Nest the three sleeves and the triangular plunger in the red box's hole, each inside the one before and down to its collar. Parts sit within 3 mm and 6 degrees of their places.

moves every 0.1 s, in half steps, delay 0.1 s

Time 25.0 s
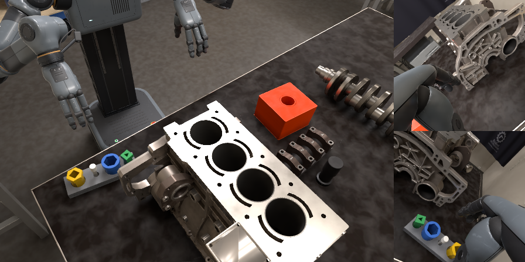C550 R422654398500600499551499414096t517487622i529606624m506607625r482607621e338658444 L497640461500600499448501586096t517513622i529394623m506393625r482393621e533641543

hold
B500500496
B500500484
B500500467
R495500498 L496500497 B500500452
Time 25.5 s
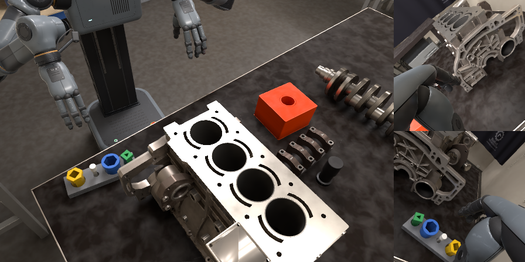C550 R418654398500600499549499413096t517487622i529606623m506607625r482607621e337658446 L495640458500600499451501587096t517513622i529394623m506393625r482393621e533641541

B500500441
B500500434
R498500501 L498498501 B500500431
B500500432
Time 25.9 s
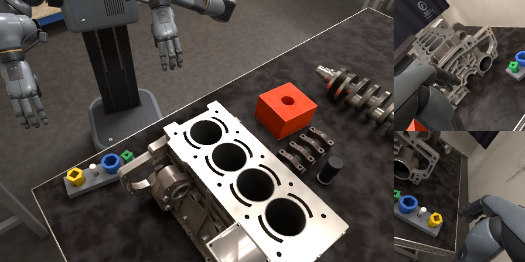C550 R389654398500600499532499405096t517487622i529606623m506607625r482607621e320658459 L477640443500600499468501595096t517513622i529394623m506393625r482393621e530641519

B500500435
L500500500 B500500443
B500500453
B500500468
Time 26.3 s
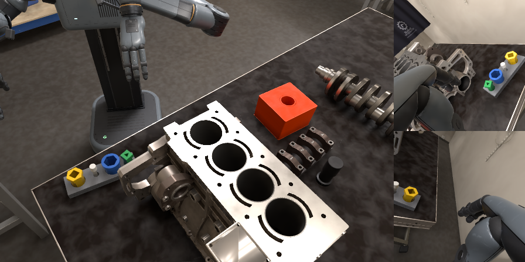C550 R361654404500600499513499401096t517487622i529606623m506607625r482607621e304658478 L455640432500600499486501599096t517513622i529394623m506393625r482393621e522641495

R504498500 B500500483
R506498499 L505500502
hold
hold
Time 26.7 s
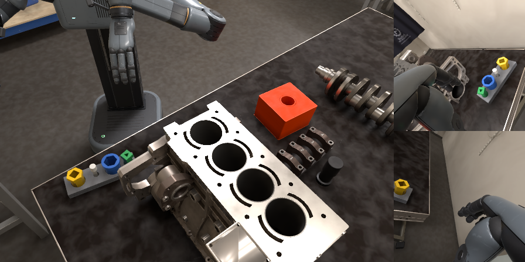C550 R355654406500600499509499400096t517487622i529606623m506607625r482607621e300658484 L450640430500600499491501600096t517513622i529394623m506393625r482393621e518641488

hold
hold
hold
Lr500502500
Lr502520501
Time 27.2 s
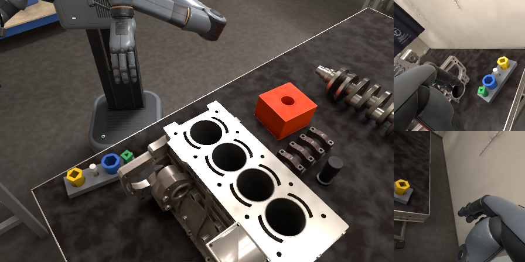C550 R355654406500600499509499400096t517487622i529606623m506607625r482607621e300658484 L451640430500600499491501600096t517513622i529394623m506393625r482393621e519641488

Lr504551488
Lr505562459
Lr503544449
Lr501517462
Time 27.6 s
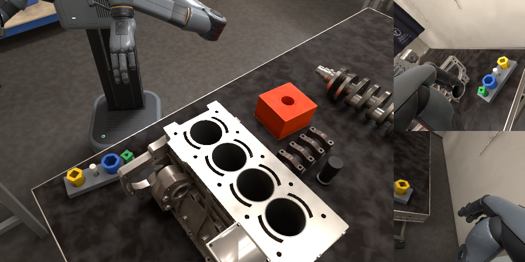C550 R355654406500600499509499400096t517487622i529606623m506607625r482607621e300658484 L451640430500600499491501600096t517513622i529394623m506393625r487453596e519641488

hold
Lr500501494
Lr500500496
L496504493501502502500
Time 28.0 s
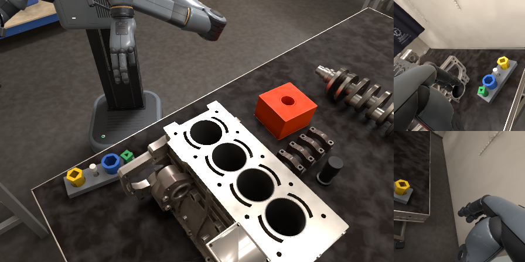C550 R355654406500600499509499400096t517487622i529606623m506607625r482607621e300658484 L451640430500600499491501600096t517513622i529394623m506393625r487461569e519641488

L485516474502506503500r500499498e493500492
L473536451506510506500e490500487
L460554428507514508500e484500479
L455574411507516508500e476502472
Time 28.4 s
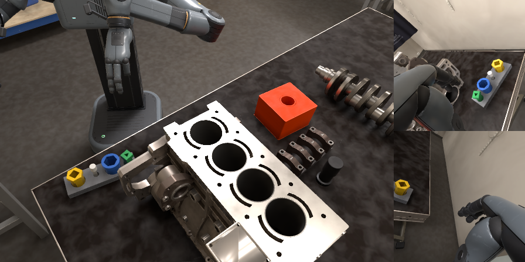C550 R355654406500600499509499400096t517487622i529606623m506607625r482607621e300658484 L446645422497600503497497600096t517513622i529394623m506393625r487460567e517641486

L455592402504518507500e472500470
L460608399500520504500e473498472
L472614404496520500500e474496473
L485610412492518498500e472500474
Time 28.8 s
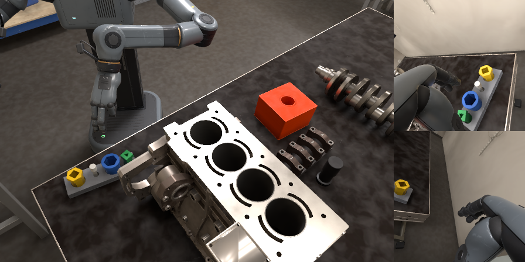C550 R355654406500600499509499400096t517487622i529606623m506607625r482607621e300657484 L437666400494600507511493599096t517513622i529394623m506393625r487460567e511640479

L498600423491516496500e477496479
L505580440490512494500e482496485
L511556457490508494500e488498491
L509534475493506495500e493500495
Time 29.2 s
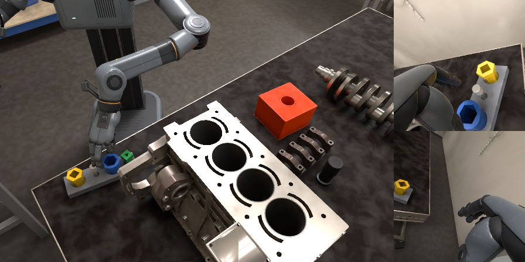C550 R355654406500600499509499400096t517487622i529606623m506607625r482607621e300658484 L437686384499600502521498598096t517513622i529394623m506393625r487460567e505639474

hold
hold
hold
L504518503t500498501i500502501m500502500
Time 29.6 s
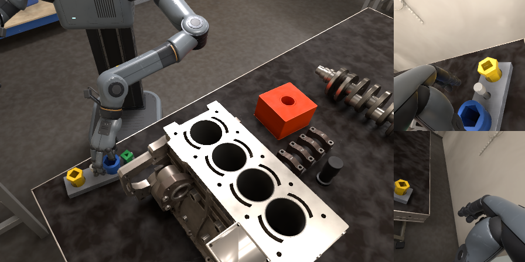C550 R355654406500600499509499400096t517487622i529606623m506607625r482607621e300658484 L438688382500600500523500597096t517513622i529394623m506393625r487460567e504639473

L505534504t500493502i499507501m500508500
L504536503t500489502i499511501m500512500
L500528500498500501500t500490501i499512500m500512500
L498520501t500491500i499507500m500505500
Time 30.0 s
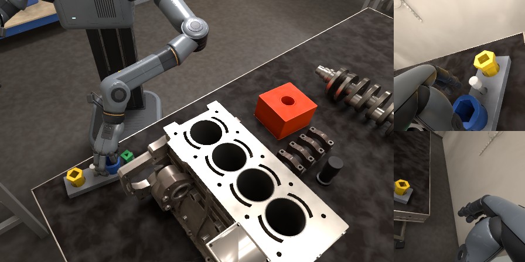C550 R355654406500600499509499400096t517487622i529606623m506607625r482607621e300658484 L438695382500600500523500597085t517505624i528403625m506402625r487460567e504642474

L500510500t500493500i500502500m500502500r500500499
Lt499500500i500502500m500502500r500500501
Lt500497500i500503500m500505500r500500501
Lt500491500i500505500r500500499
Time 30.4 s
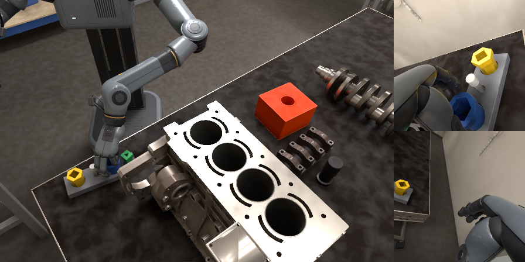C550 R355654406500600499509499400096t517487622i529606623m506607625r482607621e300658484 L438697382500600500523500597074t517498624i528409625m506407625r487460567e504643475

L501500502t500499500i500501500m500502500r500500499
Lt500499500i500502500m500502500
L500500500t500500499i500502500m500502500r500500501
Lt500493500i499508500m500508500
Lt500489500i499512500m500512500
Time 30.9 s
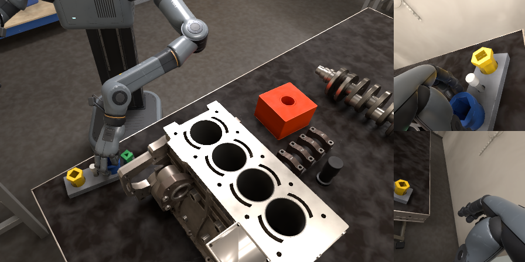C550 R355654406500600499509499400096t517487622i529606623m506607625r482607621e300658484 L438697383500600499523501597066t517494624i527412625m506411625r487460566e504643475

Lt500488500i499512500m500512500
Lt500501500i500504500m500512500
Lt501492499i500503499m500502499r500500499
Lt501481498i500507499m500505498r500500497
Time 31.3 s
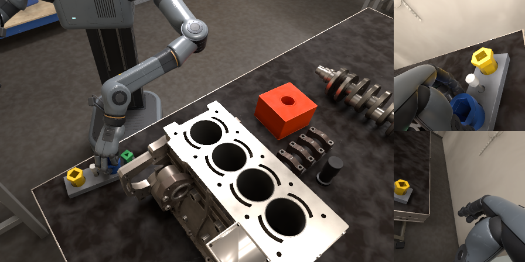C550 R355654406500600499509499400096t517487622i529606623m506607625r482607621e300658484 L438697382500600499523501597052t517490624i526421625m506421625r487460567e504643475

L500496500t502470495i499510499m500508497
L500478500t502473495i499512498m500510497r500500497
L500456500t502473495i499516498m500514497r500500497
L502432499500496500500r500500497
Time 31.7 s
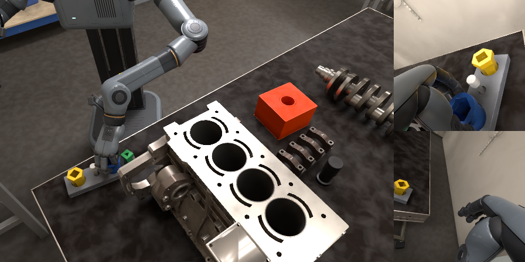C550 R355654406500600499509499400096t517487622i529606623m506607625r482607621e300658484 L438695382500600500523500597050t517486624i527420625m506420625r487460564e504643475

L505414502500492500500r500500497e508460493
L518404508500490500500r500500497e520452503
L538406515500488500500
L560422526500488500500r500499497
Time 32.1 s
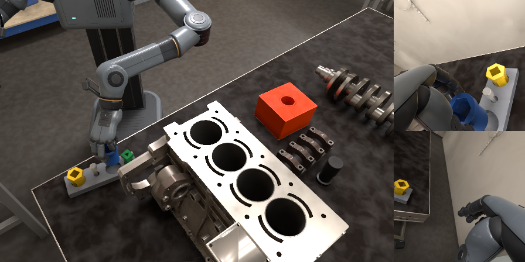C550 R355654406500600499509499400096t517487622i529606623m506607625r482607621e300658484 L440678383500600499518501598050t516487624i527421625m506421625r487460560e507635474

L579440536502488499500
L591460545503486501500
L594478550501486502500r500499499
L593490556502488499500e556468576
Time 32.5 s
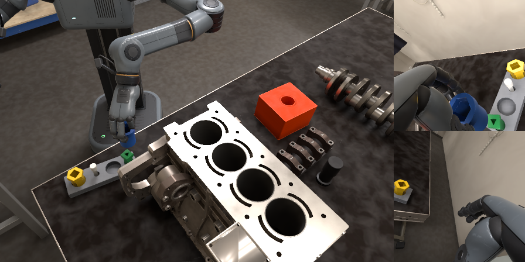C550 R355654406500600499509499400096t517487622i529606623m506607625r482607621e300658484 L456664391500600499508501600050t516487624i527421625m506421625r487459557e518628484

L592496559502488499500
L593500560502488499500
L591500561502488499500
L591500564500486500500
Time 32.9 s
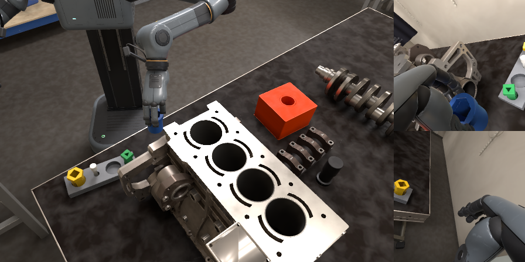C550 R355654406500600499509499400096t517487622i529606623m506607625r482607621e300658484 L476662404500600499499501600050t516487624i527421625m506421625r487458557e530621503

L588500563501486502500
L589500565503488501500
L588498563502488499500
L589498565502488499500
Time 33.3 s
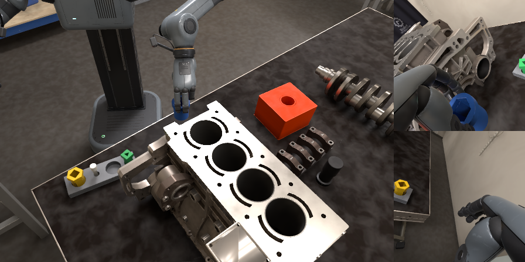C550 R355654406500600499509499400096t517487622i529606623m506607625r482607621e300658484 L496662418500600499489501599050t516487624i527421625m506421625r487458557e533608525

L589500565502488499500
L589500561500488500500
L592500559500486500500t503473495r500499500
L593500556502486499500
